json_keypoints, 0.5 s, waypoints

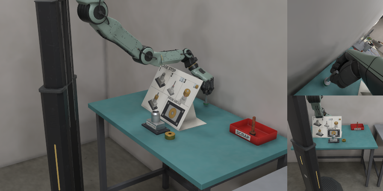R 653 457 99, 10 9 -99, 87 -49 4, 5, tips 20 43 148, 31 67 150, 8 68 150, -13 50 69. Base. Camera 575 -1777 907, -13 93 -35, 99 14 -1
{"arm": {"points": [641.3, 446.2, 218.4, 642.0, 462.7, 98.9, 663.7, 450.5, 99.9], "thumb": [19.8, 43.3, 148.3], "index": [30.8, 66.7, 149.9], "middle": [7.7, 68.0, 149.9], "ring": [-13.4, 50.3, 68.5]}, "base": [0.0, 0.0, 0.000]}

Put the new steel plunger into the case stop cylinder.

{"arm": {"points": [655.0, 405.0, 292.3, 656.8, 420.5, 172.9, 675.0, 412.4, 173.8], "thumb": [21.4, 57.9, 143.4], "index": [29.0, 59.5, 147.1], "middle": [7.2, 60.5, 146.2], "ring": [-13.3, 51.2, 67.0]}}
